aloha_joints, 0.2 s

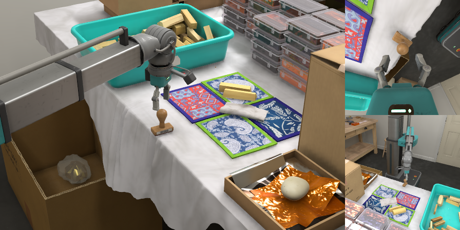R joints 72 184 179 0 -90 73, 313 -800 99, 0 0 -100, -57 82 0, 55. Torso joints 554. Camera -865 -162 888, 74 -42 -53, -50 -87 -1
[1.252, 0.184, 0.179, -0.004, -1.573, 1.281, 0.79, 0.554]

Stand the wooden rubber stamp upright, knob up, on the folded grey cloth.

[1.252, 0.184, 0.179, -0.004, -1.573, 1.281, 0.79, 0.542]
